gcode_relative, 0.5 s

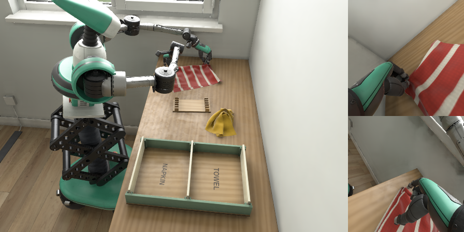R 487 176 51, 1 0 -100, -9 100 0, 61, tips 15 -4 124, 15 99 125, 6 43 74, -10 40 66, -21 39 59. L 743 214 32, 11 -5 -99, -91 40 -12, 0, tips 16 -50 120, 21 -58 126, 5 -46 121, -13 -49 121, -27 -51 110. Base. Camera 96 -1254 975, 22 72 -66, 96 -28 0

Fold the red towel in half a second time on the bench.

T1 G91 G1 X-8.8 Y-42.9 Z-8.6 A-0.2 B-0.2 C5.5 S46.9
T1 M100 (thumb) 0.3 7.2 -0.2
T1 M100 (index) 0.1 -8.3 -0.5
